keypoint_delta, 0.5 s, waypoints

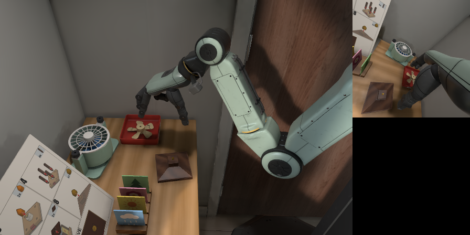R -41 495 586, -1 100 1, -95 -1 32, 115, tips 20 -12 147, 30 122 150, 8 126 150, -13 49 80. Base. Camera 1426, 0 65 76, 100 0 0

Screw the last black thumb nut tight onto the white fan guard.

R569511516501499495504502501t500499500i501504499m500500500r500500500
